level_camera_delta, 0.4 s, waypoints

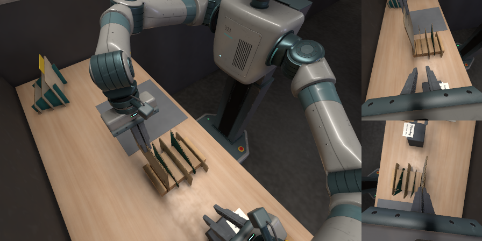R -102 491 245, 13 98 -16, -79 0 -62, 3. L 92 528 61, -36 82 45, 78 0 63, 29. Base. Camera 773, 1 82 57, 100 -1 0

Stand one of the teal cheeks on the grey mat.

R467437557500524500497 L500500500 B500500500
